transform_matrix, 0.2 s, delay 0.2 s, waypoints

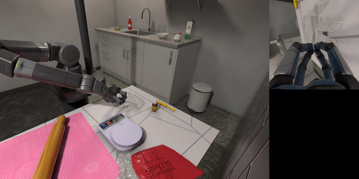R 318 169 37, 7 79 -61, -74 -37 -56, 5, tips 0 -11 145, 10 1 144, 1 10 145, -8 -1 144. Camera 830 -249 482, -61 61 -51, 69 72 2
matrix: 0.671 -0.738 0.067 0.318 -0.490 -0.374 0.788 0.169 -0.556 -0.562 -0.612 0.037; gripper: 0.005; thumb: 0.000 -0.011 0.145; index: 0.010 0.001 0.144; middle: 0.001 0.010 0.145; ring: -0.008 -0.001 0.144

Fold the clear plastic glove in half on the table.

matrix: 0.671 -0.738 0.068 0.318 -0.492 -0.374 0.786 0.165 -0.555 -0.561 -0.615 0.026; gripper: 0.000; thumb: 0.000 -0.008 0.143; index: 0.005 0.000 0.142; middle: 0.000 0.004 0.141; ring: -0.004 0.000 0.142
